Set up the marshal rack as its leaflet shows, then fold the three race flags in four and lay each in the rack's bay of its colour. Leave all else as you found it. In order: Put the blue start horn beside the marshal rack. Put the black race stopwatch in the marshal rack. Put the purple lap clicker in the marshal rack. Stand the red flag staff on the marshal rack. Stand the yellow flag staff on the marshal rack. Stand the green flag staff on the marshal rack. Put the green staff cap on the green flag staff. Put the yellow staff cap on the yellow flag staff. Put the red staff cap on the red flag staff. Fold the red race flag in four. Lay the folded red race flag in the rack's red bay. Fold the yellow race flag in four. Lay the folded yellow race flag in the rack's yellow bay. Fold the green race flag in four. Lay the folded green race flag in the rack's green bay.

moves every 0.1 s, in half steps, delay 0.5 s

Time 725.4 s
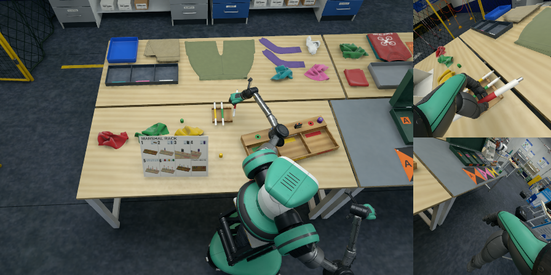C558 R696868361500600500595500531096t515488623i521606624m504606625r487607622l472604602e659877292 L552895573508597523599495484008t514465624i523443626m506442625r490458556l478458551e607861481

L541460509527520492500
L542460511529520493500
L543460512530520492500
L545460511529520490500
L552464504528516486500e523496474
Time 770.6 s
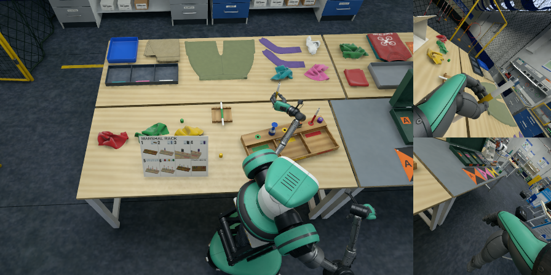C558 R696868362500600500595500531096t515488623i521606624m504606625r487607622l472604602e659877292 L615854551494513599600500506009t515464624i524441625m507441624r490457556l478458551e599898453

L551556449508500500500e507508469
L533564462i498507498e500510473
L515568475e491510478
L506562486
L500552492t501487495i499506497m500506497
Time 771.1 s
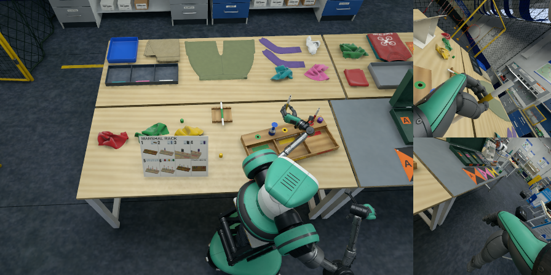C558 R696868362500600500595500531096t515488623i521606624m504606625r487607622l472604602e660877292 L631865534495503600600500505009t516464624i524441625m506441625r490457556l478458551e596902448

L500534494
Lt501487496i499506498
L500504500t501485495i499507498m499507497
Lt502482493i499509497m499509496
hold
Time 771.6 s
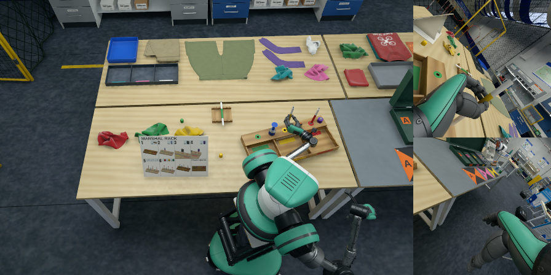C558 R696868362500600500595500531096t515488623i521606624m504606625r487607622l472604602e659877292 L637880527495500600600500505009t516464624i523440625m506441625r490457556l478458551e596904441

hold
L500502497t501483494
L499508496500500503500
L497510494500500506500
L497510494500500506500t501484494i499508498m500508497
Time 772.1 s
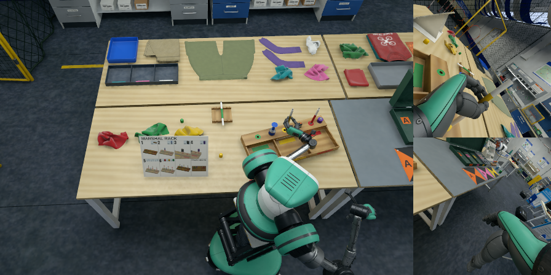C558 R696868362500600500595500531096t515488623i521606624m504606625r487607622l472604602e659877292 L637884526495500600600500505008t516464624i523440625m506441624r490457556l478458551e595904440

L499508496
L500508497500500503500i499507498m500507497
Lt501486495
Lt501487496i499506498m500506497
Lt501488496i499505498
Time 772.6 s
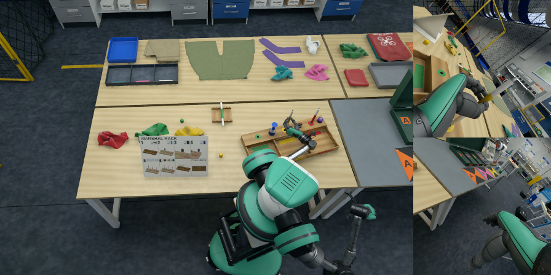C558 R696868361500600500595500531096t515488623i521606624m504606625r487607622l472604602e659877292 L637885525495500600600502505008t516464624i523441625m506441624r490457556l478458551e595905440

Lm499505498
Lt500489496i499504498m499505498
hold
L499498499501500499500t501488496
Lt501485495i499506498m500507497
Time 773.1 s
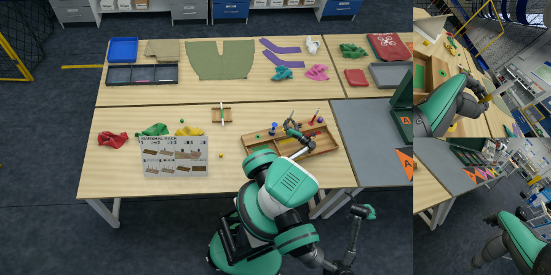C558 R696868362500600500595500531096t515488623i521606624m504606625r487607622l472604602e659877292 L637887525495500600600504505009t516465624i524441625m507441625r490457556l478458551e594905439

L499500499502500496500t501483494i499507498
Lm500508497
Li499508498
hold
Lt501485495i499507498m499507497
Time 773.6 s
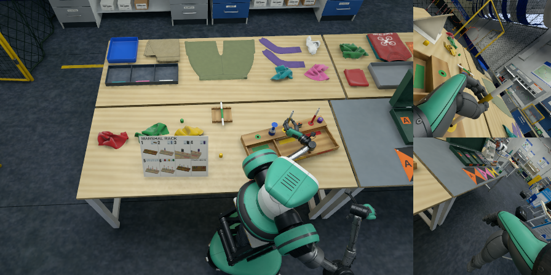C558 R696868362500600500595500531096t515488623i521606624m504606625r487607622l472604602e659877292 L637886525495500600600504505009t515465624i523441625m506441625r490457556l478458551e594905439

Lt501486495i499506498
Lt501487496i499505498m499506497
Lt501489496
Li499505498
L499500499t501489497m500505498
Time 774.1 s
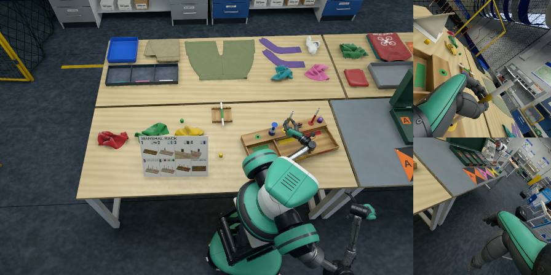C558 R696868362500600500595500531096t515488623i521606624m504606625r487607622l472604602e659877292 L637886525495499600600502505008t515464624i523441625m507441625r490457556l478458551e594905439

L500500497t501488496
L500502497t501487495m500506497
L500502497t501486495i499506498
L499504499
L499506499
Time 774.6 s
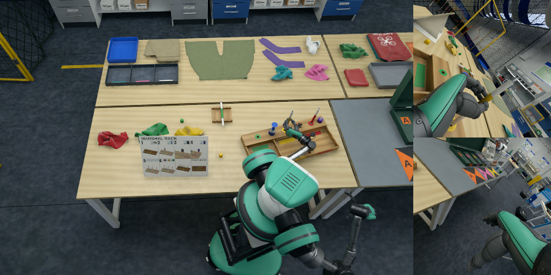C558 R696868362500600500595500531096t515488623i521606624m504606625r487607622l472604602e659877292 L637886525495499600600502505008t515464624i523441625m506442625r490457556l478458551e594905439

L500508500
L500508500
hold
hold
hold
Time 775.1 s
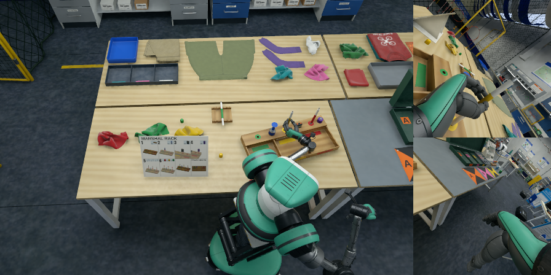C558 R696868362500600500595500531096t515488623i521606624m504606625r487607622l472604602e659877292 L637887524495499600600502505008t515464624i523441625m506441624r490457556l478458551e594905438

L499504499
L499510499
L499514501
L500516503
L500520503
L500522500
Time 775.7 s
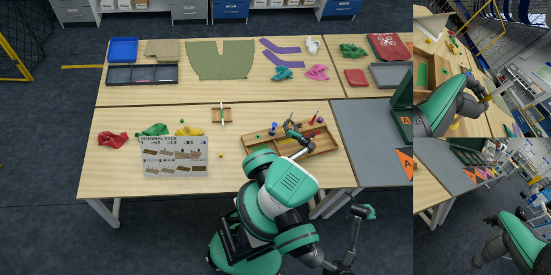C558 R696868362500600500595500531096t515488623i521606624m504606625r487607622l472604602e659877292 L637889524495499600600502505008t515464624i523441625m506441624r490457556l478458551e594905438

L500522500
L500520500
L501518501
L500514500
L500512500
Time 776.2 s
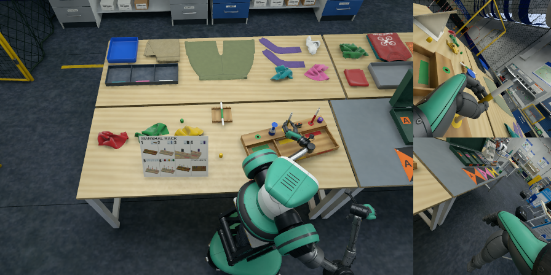C558 R696868362500600500595500531096t515488623i521606624m504606625r487607622l472604602e659877292 L637892524495499600600502505008t515464624i523441625m506441624r490457556l478458551e593906438

L499510501499500499500
Lt501485495i499507498m500507497
hold
hold
Lt502476490i499511496m499511495l500500501
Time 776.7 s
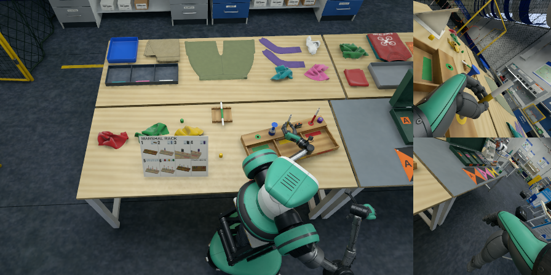C558 R696868362500600500595500531096t515488623i521606624m504606625r487607622l472604602e659877292 L637897525495499600600502505008t515464624i523441625m506441624r490457556l478458551e594906437

Lt503467483i498516493m498516492
Lt504466483i497517493m498517492
hold
Lt504467483m501517491l501500500
hold
hold
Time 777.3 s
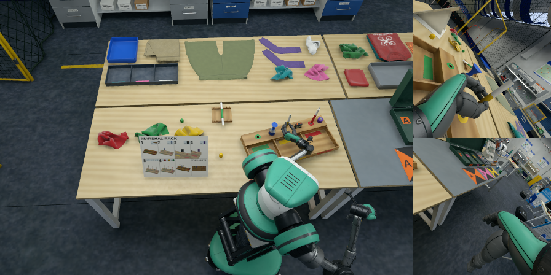C558 R696868361500600500595500531096t515488623i521606624m504606625r487607622l472604602e659877292 L637899525495500600600501505007t515463624i524441625m507441624r490457556l478458551e594906437

L500502500
L496506504t504480490i499508497m496509496
L497508506t503485493i500506498m497507498r500500501l500501500
L497508506t500509503i502498502m499495503r500503510l501503508
L497506506i502499502
